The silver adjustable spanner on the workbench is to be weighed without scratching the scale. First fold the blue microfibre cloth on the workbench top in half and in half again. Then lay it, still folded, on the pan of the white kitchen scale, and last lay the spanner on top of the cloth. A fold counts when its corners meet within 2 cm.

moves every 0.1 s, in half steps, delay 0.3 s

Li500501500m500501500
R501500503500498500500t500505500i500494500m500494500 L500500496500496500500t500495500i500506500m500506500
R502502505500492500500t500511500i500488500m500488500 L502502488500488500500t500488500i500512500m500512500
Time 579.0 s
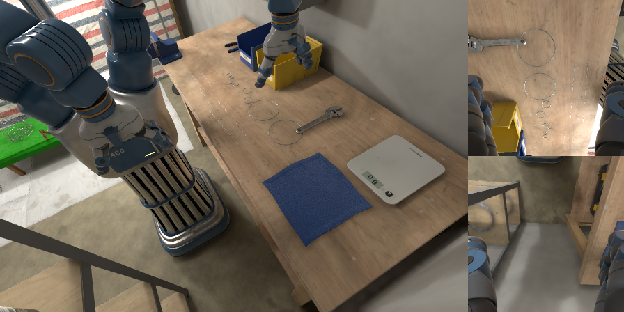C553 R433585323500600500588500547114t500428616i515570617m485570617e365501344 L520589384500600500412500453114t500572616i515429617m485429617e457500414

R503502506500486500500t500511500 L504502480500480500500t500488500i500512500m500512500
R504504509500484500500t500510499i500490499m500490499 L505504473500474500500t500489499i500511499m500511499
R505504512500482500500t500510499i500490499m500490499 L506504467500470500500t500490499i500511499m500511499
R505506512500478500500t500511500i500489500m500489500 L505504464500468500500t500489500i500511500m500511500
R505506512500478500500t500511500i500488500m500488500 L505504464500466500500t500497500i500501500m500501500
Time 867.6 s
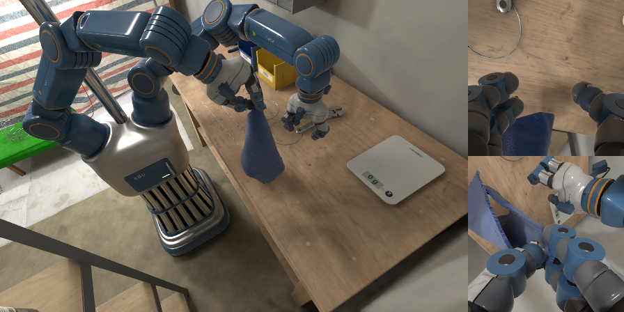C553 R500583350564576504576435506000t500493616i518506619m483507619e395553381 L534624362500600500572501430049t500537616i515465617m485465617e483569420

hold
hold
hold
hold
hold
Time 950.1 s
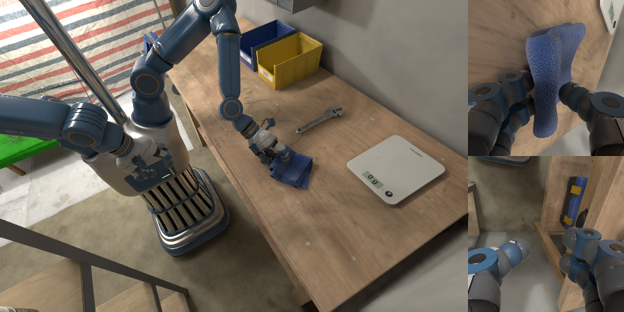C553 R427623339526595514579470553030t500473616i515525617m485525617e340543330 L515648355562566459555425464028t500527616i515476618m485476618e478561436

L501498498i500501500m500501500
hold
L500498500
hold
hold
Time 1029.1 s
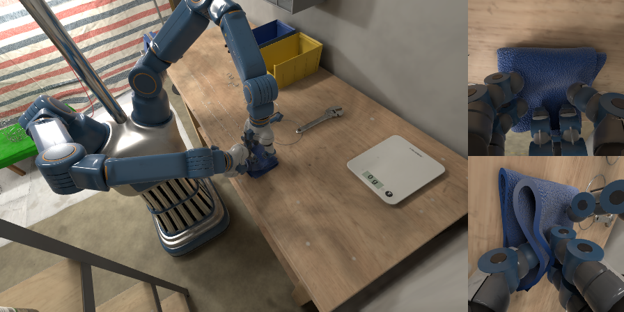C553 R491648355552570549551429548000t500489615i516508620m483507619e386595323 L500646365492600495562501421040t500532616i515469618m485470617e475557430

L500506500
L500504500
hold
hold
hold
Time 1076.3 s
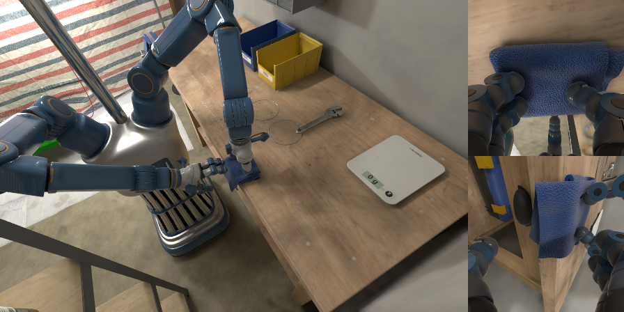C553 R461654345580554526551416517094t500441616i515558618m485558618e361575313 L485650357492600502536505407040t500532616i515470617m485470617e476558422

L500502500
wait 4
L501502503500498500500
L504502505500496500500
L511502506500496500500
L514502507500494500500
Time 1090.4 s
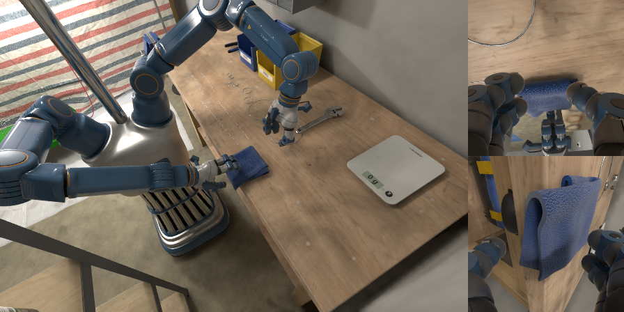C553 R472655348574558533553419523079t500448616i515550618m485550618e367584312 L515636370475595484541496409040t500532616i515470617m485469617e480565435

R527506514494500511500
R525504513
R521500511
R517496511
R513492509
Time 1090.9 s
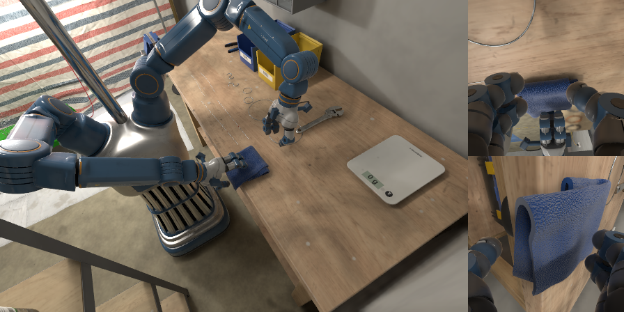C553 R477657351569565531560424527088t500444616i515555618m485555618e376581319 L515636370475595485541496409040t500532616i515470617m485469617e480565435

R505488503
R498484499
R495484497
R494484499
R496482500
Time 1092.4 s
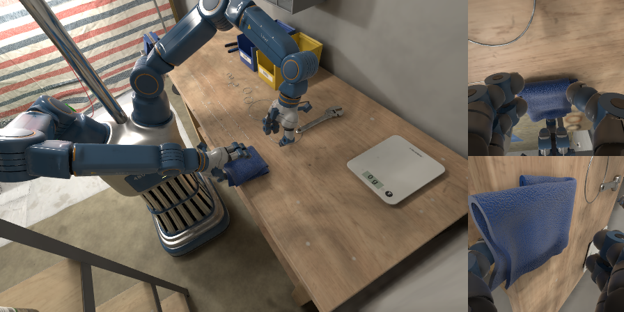C553 R479647352569566531560425527089t500443616i515556618m485555618e375575320 L515636370475595485541496409040t500532616i515470617m485469617e480565435

R500498500497500505500t500508500i500493500m500492500
R502496501495500509500t500512500i500489500m500489500
R501498503495500509500t500512500i500489500m500489500
R499498502495500509500t500512500i500489500m500489500
R498496499494500511500t500512500i500488500m500488500
R500496500496500512500t500505500i500488500m500489500
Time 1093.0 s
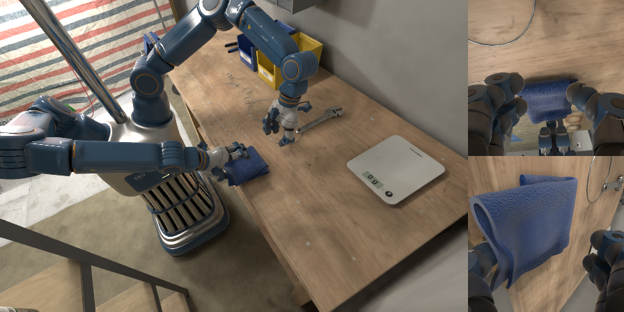C553 R480646352566569529563428529075t500451616i515549618m485548618e376573323 L515636370475595485541496409040t500532616i515470617m485469617e480565435

R499498502496500512500t500505500i500495500m500495500
R499498502494500511500t500504500i500494500m500495500
R499496502494500511500t500505499i500498499m500498499
R502496501494500511500t500502500i500497500m500498500
R500498500494500511500t500501500
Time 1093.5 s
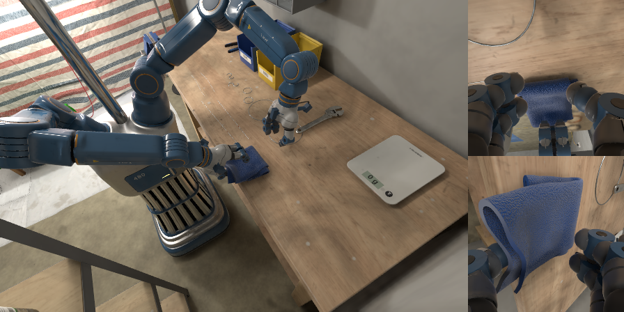C553 R479646352559577526570436531051t500462616i515536618m485536618e379570326 L515636370475595485541496409040t500532616i515470617m485469617e480565435

R500498500494500511500i500499500m500499500
R500496500495500509500
R499496502496500512500
R499496502496500512500
R499496502495500509500
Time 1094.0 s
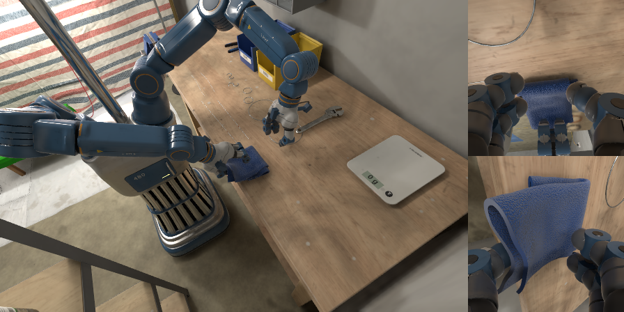C553 R480645352551583522576445535046t500465616i515533618m485534618e382569330 L515636370475595485541496409040t500532616i515470617m485469617e480565435

R499498502497500505500
hold
hold
hold
hold
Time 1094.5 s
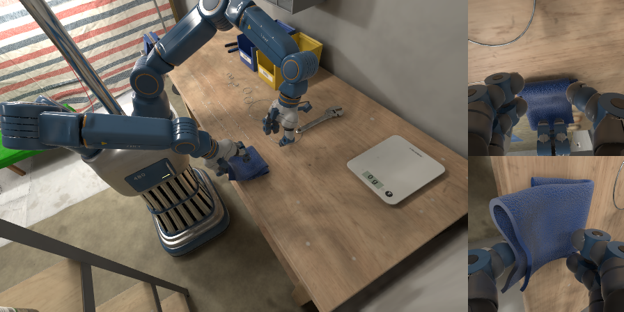C553 R479644352544587520580452536045t500465616i515533618m485533617e384568332 L515636370475595485541496409040t500532616i515470617m485469617e480565435

R500500500499500502500t500501500i500499500m500499500
R500500500497500505500t500505500i500495500m500495500
R498502499496500507500
R497502501495500509500t500505500i500495500m500495500
R497502501495500509500t500505500i500495500m500495500
R497502501495500509500t500505500i500495500m500495500
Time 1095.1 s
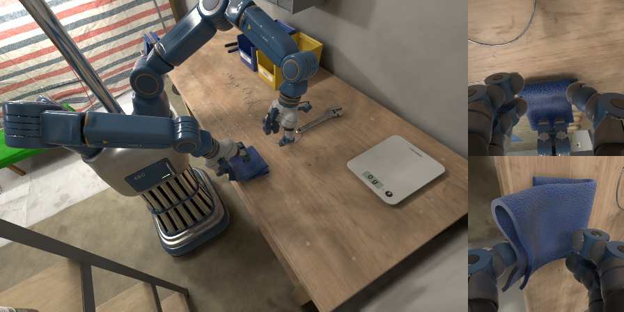C553 R479645352541589518581455537040t500468616i515531618m485531618e385568334 L515636370475595485541496409040t500532616i515470617m485469617e480565435

R498502499497500510500t500505500i500495500m500495500
R498500499496500512500t500506500i500494500m500494500
R496500498494500511500t500506500i500494500m500494500
R497502501495500509500t500506500i500494500m500494500
R497502501495500509500t500506500i500494500m500494500
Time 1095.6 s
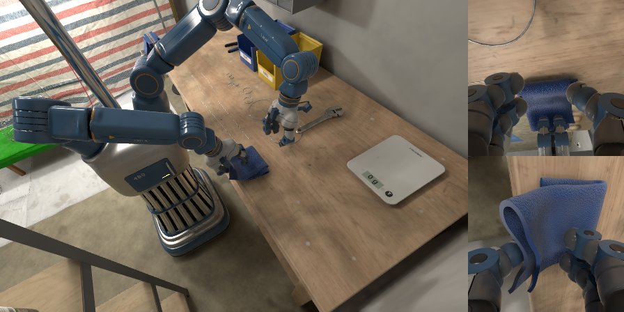C553 R479645352533593515585464538027t500475616i515524618m485524618e388569337 L515636370475595485541496409040t500532616i515470617m485469617e480565435

R496500498t500506500i500494500m500494500
R495500497t500506500i500494500m500494500
R494500499t500506499i500493501m500493501
R494500499t500506500i500492502m500492502
Rt500506500i500492501m500492501
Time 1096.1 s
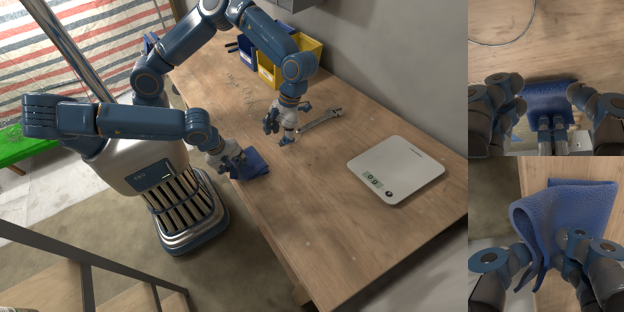C553 R478646351527595512587470539011t500483616i515517618m485517618e390569339 L515636370475595485541496409040t500532616i515470617m485469617e480565435

R498502499t500505500i500492499m500492499
R498500499t500506499i500493497m500493497
Rt500507499
Rt500502499i500495498m500495498
Rt500506496
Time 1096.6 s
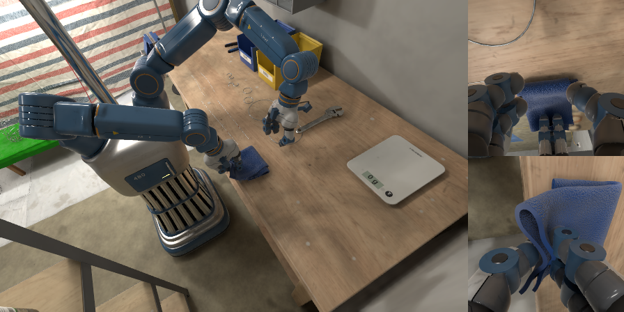C553 R477646351527595512587470539000t500488617i515511621m485511621e389569338 L515636370475595485541496409040t500532616i515470617m485469617e480565435

Rt500511493i500489495m500489495
Rt500516489i500485493m500485493
Rt500517488i500485492m500485492
R504494502
R511478506501502498500
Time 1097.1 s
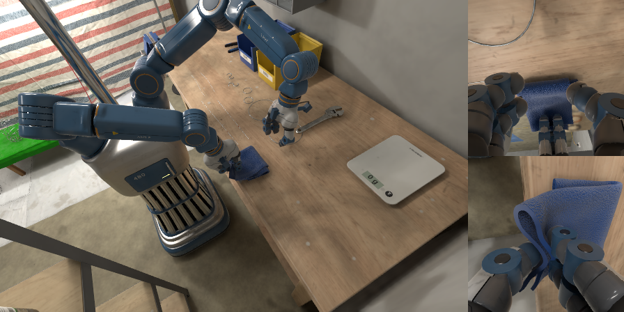C553 R477646351527595512587470539000t500489617i515509620m485510620e389569338 L515636370475595485541496409040t500532616i515470617m485469617e480565435

R519464512502502496500
R522454514503500495500
R523450512504500493500
R520448508504500493500
R518446509505500491500
R519442508504500488500
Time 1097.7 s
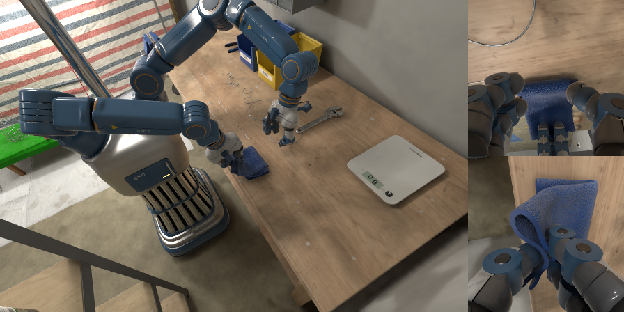C553 R481638353530594513586467538000t500490617i517508620m484509620e390567341 L515636370475595485541496409040t500532616i515470617m485469617e480565435

R515442506504500488500
R508442502505500491500
R501442498505500491500
R496444495505500491500
R492446494504500493500e477486488
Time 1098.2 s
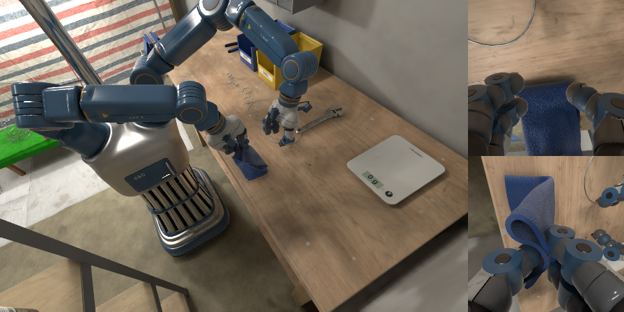C553 R486623355539591517583458537000t500490617i517508620m484509620e388563342 L515636370475595485541496409040t500532616i515470617m485469617e480565435

R490450493504500493500
R490452493504500493500
R490456493503500495500
R492466494503500495500
R495484497
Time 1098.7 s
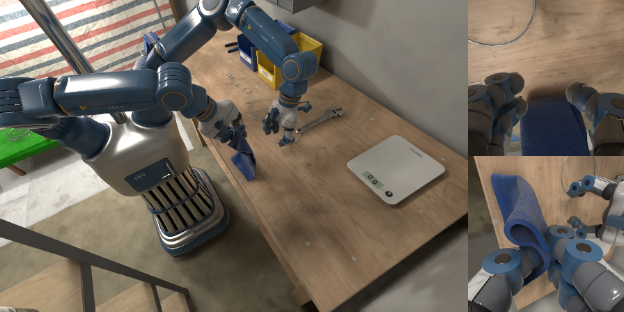C553 R484608353545587520579450535000t500490617i517508620m484509620e382558339 L515636370475595485541496409040t500532616i515470617m485469617e480565435

R498496499
hold
hold
hold
hold
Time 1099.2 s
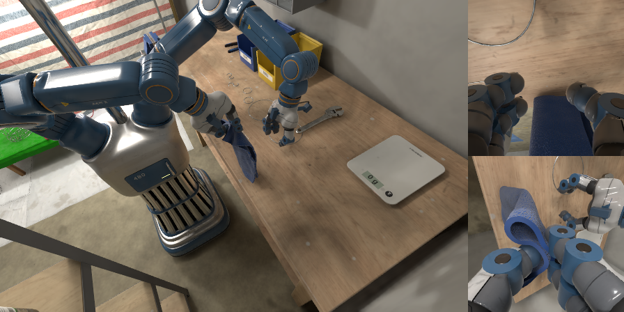C553 R483603352548585522578447534000t500490617i517508620m484509620e380557338 L515636370475595485541496409040t500532616i515470617m485469617e480565435

hold
hold
hold
hold
hold
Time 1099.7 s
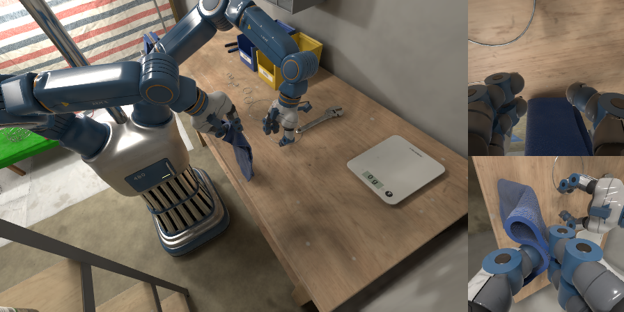C553 R483603352548585522578448534000t500490617i517508620m484509620e380557338 L515636370475595485541496409040t500532616i515470617m485469617e480565435

hold
hold
hold
hold
hold
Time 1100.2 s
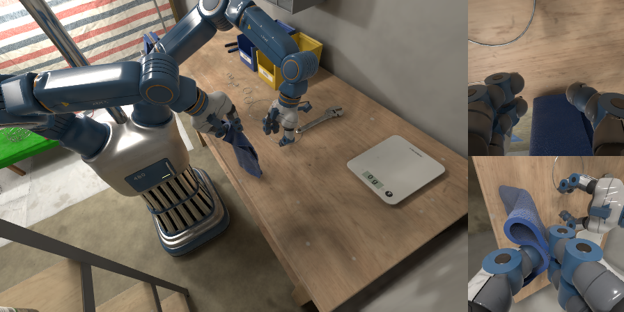C553 R483603352548585522578448534000t500490617i517508620m484509620e380557338 L515636370475595485541496409040t500532616i515470617m485469617e480565435

hold
hold
hold
hold
hold
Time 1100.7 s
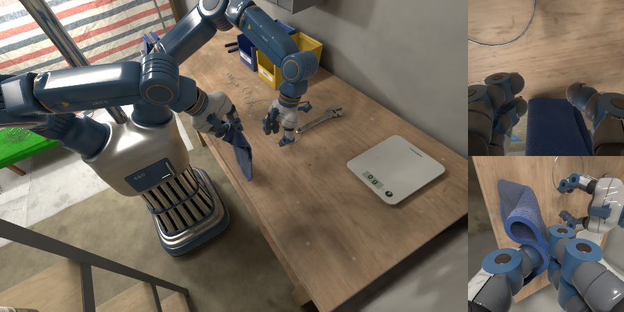C553 R483603352548585522578448534000t500490617i517508620m484509620e380557338 L515636370475595485541496409040t500532616i515470617m485469617e480565435

hold
hold
hold
hold
hold
